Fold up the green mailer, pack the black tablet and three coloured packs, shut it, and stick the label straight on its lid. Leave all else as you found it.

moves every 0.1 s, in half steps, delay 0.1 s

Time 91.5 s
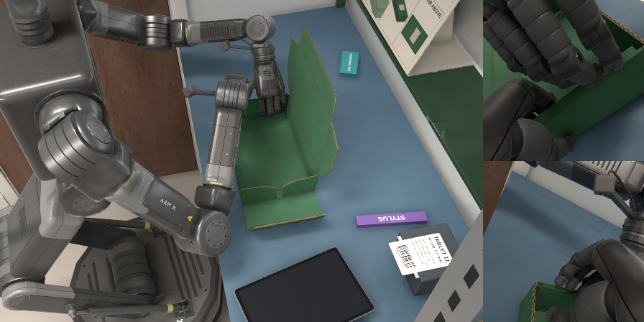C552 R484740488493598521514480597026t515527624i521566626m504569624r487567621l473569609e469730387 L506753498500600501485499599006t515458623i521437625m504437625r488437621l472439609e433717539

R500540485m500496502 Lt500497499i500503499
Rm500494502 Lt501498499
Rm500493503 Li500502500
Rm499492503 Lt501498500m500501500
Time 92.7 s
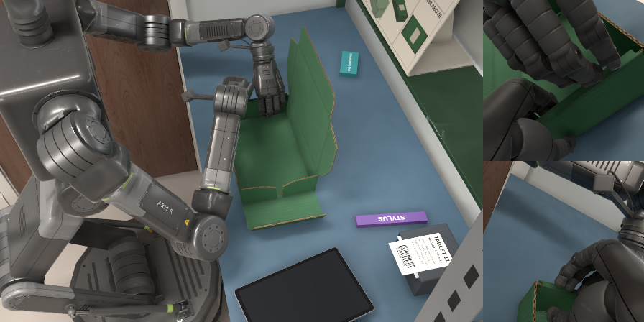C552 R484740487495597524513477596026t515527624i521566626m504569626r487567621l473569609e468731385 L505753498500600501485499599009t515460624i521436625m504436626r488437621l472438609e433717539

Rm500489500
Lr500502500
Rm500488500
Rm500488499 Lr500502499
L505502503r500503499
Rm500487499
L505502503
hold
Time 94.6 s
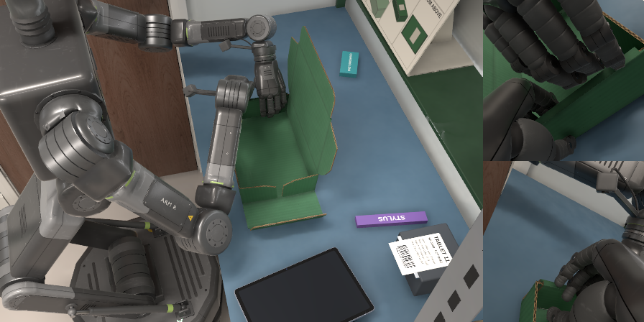C552 R484741488492598519514482597018t515527624i521567626m504554623r487567621l473569609e470730387 L506753498500600501485499599010t515461624i521436625m504436625r488440621l472438609e433717539

Rm500510502 Li500504500m500502500
R498490499m500506501
R499478498
R499476498 Lt500499499
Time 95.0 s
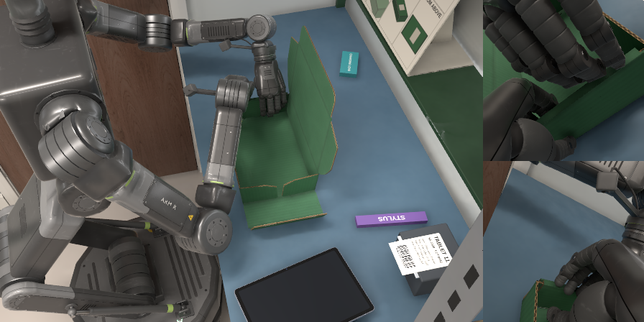C552 R484740488492598519514483597024t515527624i521567626m504565625r487567621l473569609e470730388 L506753498500600501485499599008t515461624i521439625m504438625r488440621l472438609e433717539

Li500502499r500501500
hold
hold
hold
R499506496 Lt500498500i500502500r500500499
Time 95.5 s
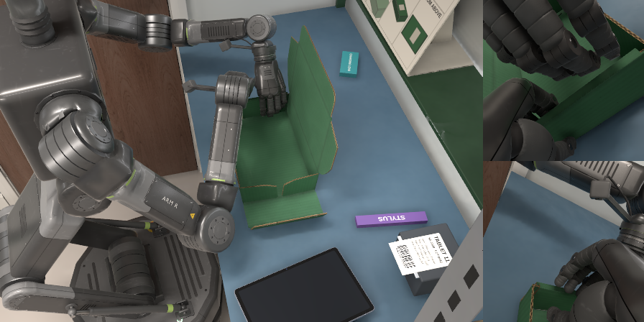C552 R484737487492598519514483597024t515527624i521567626m504566625r487567621l473569609e471729388 L506753498500600501485499599008t515462623i521439625m504438625r488440621l472438609e433717539

R498514494
R500522492 Lt501497499
R500522492 Li500503499
R499524490 Lr500500501
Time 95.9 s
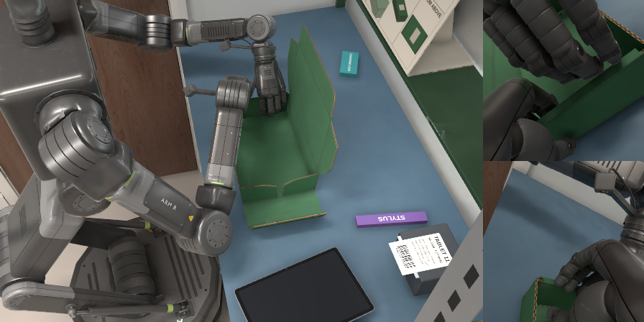C552 R485740487492598519514482597024t515527624i521566625m504566625r487567621l473569609e470730387 L506753498500600501485499599007t515462624i521440625m504438625r488440620l472438609e433717539

R499530488 Lr500499501
R501536487 Lt501497499
R501540489
Ri500496500
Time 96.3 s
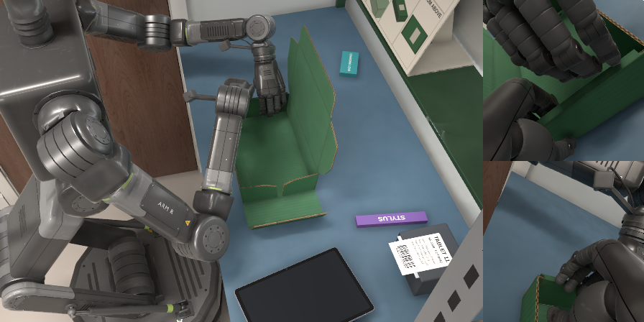C552 R485741486493597523514479597026t515527624i521570625m504566625r487567621l473569609e469730384 L506753498500600501485499599007t515462623i521440625m504438625r488439621l472438609e433717539

R500538494 Lt501496499
Ri499494500
Ri499493500
hold
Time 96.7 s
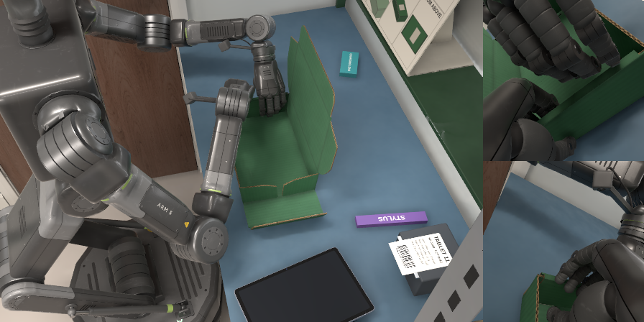C552 R485741486493597524514478596026t515527624i522570625m504566625r487567621l473569609e468731383 L506753498500600501485499599007t515462623i521440625m504438625r488439621l472438609e433717539

Ri499492500 Lt501495499
Ri499492499
Ri499491499
Lt501496499i499502499m500499500r500499500l500499500
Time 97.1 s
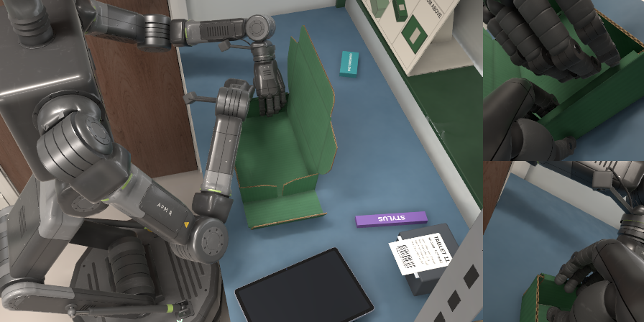C552 R485741486493597524514477596026t515527624i521569626m504566625r487567621l473569609e468731383 L506753498500600501485499599007t515461624i521440625m504438625r488439621l472438609e433717539

Ri499491499 Lt501499499i499499499m500497500r500496500l500496500
Lt501500499r500497500
Ri499490498 Li500498499l500498500
Lt501500500i501498500
Ri499489498 Lt501500500i501498501
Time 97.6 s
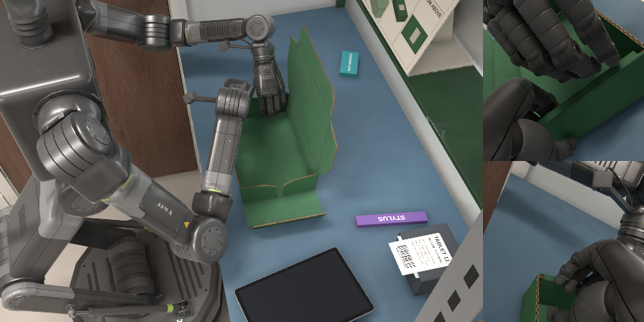C552 R485741486493597524514477596026t515527624i521568626m504566625r487567621l473569609e468731383 L506753498500600501485499599010t515462623i520438624m504435625r488436621l472434609e433717539

Lt501501500
Ri499489498 Lt500501500
hold
Lt499505501l500499500
Ri498488497 Lt499506501i500499500r500499500
Lt500506501
R502540491i499487497
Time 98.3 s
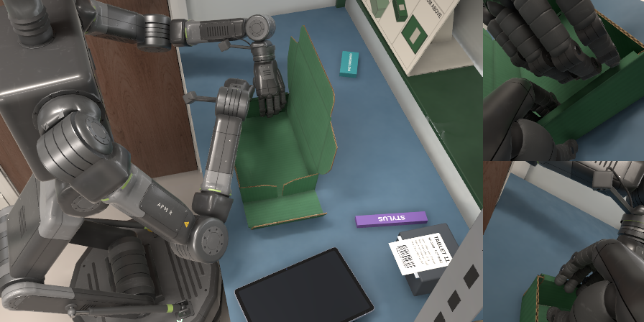C552 R485741486493597524514477596025t515527624i521568626m504566625r487567621l473569609e468731383 L506753498500600501485499599016t515467624i521436625m504435625r488436621l472433609e433717539

R503542489 Lt500502500
hold
Ri499487497 Lt500501500
R501542489
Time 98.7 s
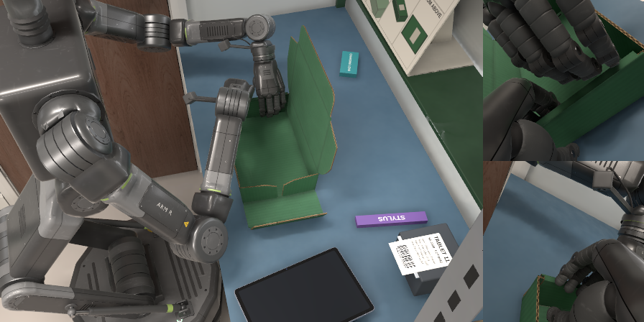C552 R485741486493597524514477596025t515527624i521568626m504566625r487567621l473569609e468731383 L506753498500600501485499599020t515470624i521436625m504435625r488435621l472433609e433717539

Ri499486497
hold
hold
Ri499485497 Lt500505500i500495500m500495500r500495500l500495500
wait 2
Ri499485496 Lm500499500r500499500
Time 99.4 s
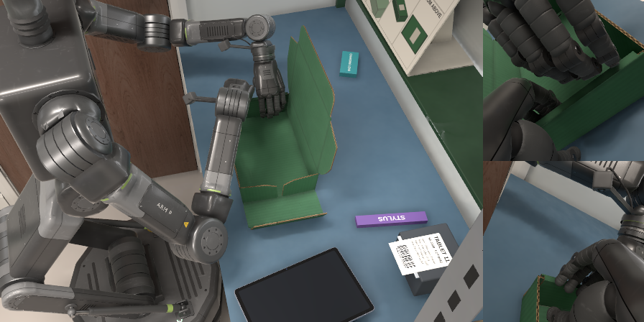C552 R485741486493597524514477596025t515527624i521568626m504566625r487567621l473569609e468731383 L506753498500600501485499599029t515475624i521431625m504431625r488430621l473429609e433717539

Ri499484496
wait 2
R502536491
R500528494i500484496
R499520496
R499512498
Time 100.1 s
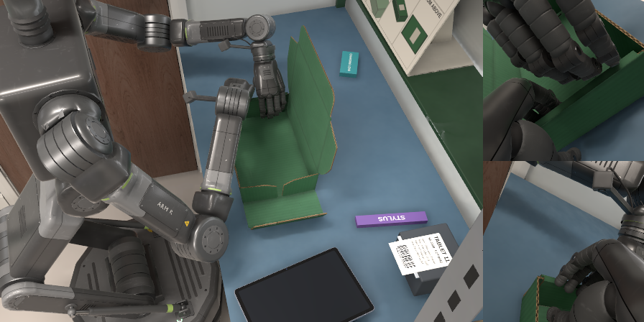C552 R485741486493597523514478597025t515527624i521567626m504566625r487567621l473569609e468731384 L506753498500600501485499599030t515476624i521431625m504430625r488430621l473428609e433717539

R498506499
R496500499i499489497
R495480505i500509502
R495478505i500513503e504496515
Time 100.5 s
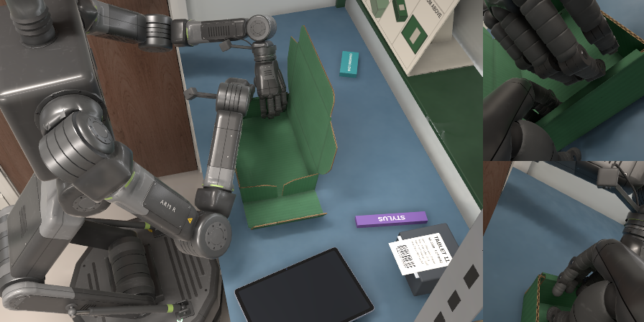C552 R485741486492598519515482597018t515527624i521553622m504566625r487567621l473569609e469730385 L506753498500600501485499599030t515476624i521431625m504430625r488430621l473428609e433717539

R499478502i500511503e504498513
R500478500
R499484498
hold
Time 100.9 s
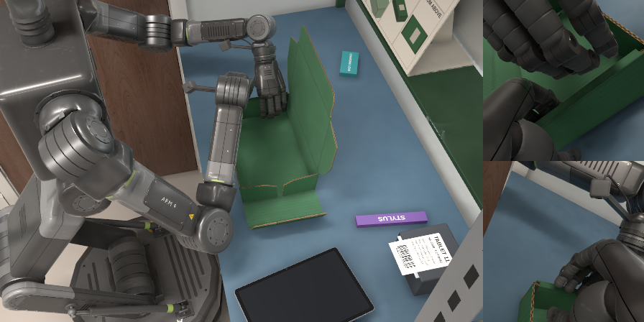C552 R485737487492598519514483597024t515527624i521566626m504566625r487567621l473569609e470730388 L506753498500600501485499599030t515476624i521431625m504430625r488430621l473428609e433717539

hold
hold
R510482468 L498452501
R521468434500498500500 L498408499
R532472406504494499500 L497388482
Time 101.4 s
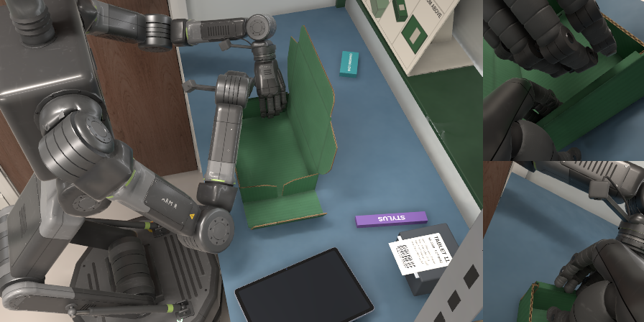C552 R485736485492598518514483597024t515527624i521566626m504566625r487567621l473569609e471729387 L506751498499600501485499599030t515476624i521431625m504430625r488430621l473428609e433716539

R535490395506490498500t500498500i500503500m500502500r500502500l500503500 L494410456
R538500390507488496500t500492500i500509500m500508500r500508500l500508500 L493444423
R537500392507488496500t500490500i500511500m500510500r500510500l500510500 L491484401
R535500395507488496500m500508500 L491526401
